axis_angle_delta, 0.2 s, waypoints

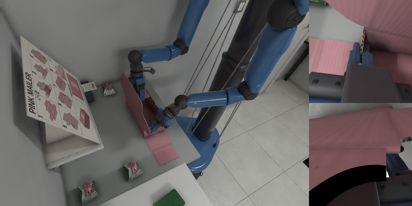R 464 -97 114, 0 24 -97, 1 -97 -24, 81. L 492 111 56, 76 1 -65, 1 -100 0, 7. Base. Camera 772 573 875, -35 -57 -75, -89 45 8

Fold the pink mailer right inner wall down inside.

right position: 0.0 0.3 -0.2; rotation: 0.98 0.17 -0.03 1.1; gripper: 8.0
left position: -0.1 0.0 -0.5; rotation: 0.59 0.47 -0.65 0.8; gripper: 0.0
base: 0.0 0.0 0.0
